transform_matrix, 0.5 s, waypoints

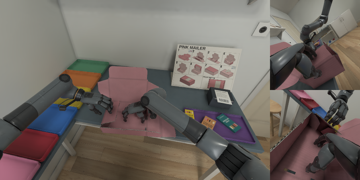R 560 84 798, 1 1 -100, 4 100 1, 80, tips 17 -3 123, 28 93 124, 6 95 124, -17 95 121. L 535 236 872, 3 -44 -90, -5 89 -45, 50, tips 17 -14 124, 27 -82 125, 6 -79 124, -15 -79 121. Base. Head 9 41. Camera 129 12 1402, 75 11 -66, 15 -99 0
right matrix: -0.999 0.045 0.011 0.560 0.045 0.999 0.008 0.084 -0.011 0.008 -1.000 0.798; gripper: 0.080; thumb: 0.017 -0.003 0.123; index: 0.028 0.093 0.124; middle: 0.006 0.095 0.124; ring: -0.017 0.095 0.121
left matrix: -0.998 -0.052 0.032 0.535 -0.061 0.894 -0.445 0.236 -0.005 -0.446 -0.895 0.872; gripper: 0.050; thumb: 0.017 -0.014 0.124; index: 0.027 -0.082 0.125; middle: 0.006 -0.079 0.124; ring: -0.015 -0.079 0.121
base: 0.000 0.000 0.000
head: 0.150 0.720

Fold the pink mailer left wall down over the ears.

right matrix: -0.999 0.043 -0.002 0.559 0.043 0.999 -0.005 0.080 0.002 -0.005 -1.000 0.783; gripper: 0.078; thumb: 0.017 -0.001 0.124; index: 0.028 0.094 0.124; middle: 0.006 0.094 0.125
left matrix: -0.998 -0.055 0.027 0.537 -0.062 0.896 -0.439 0.248 0.000 -0.440 -0.898 0.870; gripper: 0.049; index: 0.027 -0.079 0.125; ring: -0.016 -0.079 0.121
head: 0.151 0.720
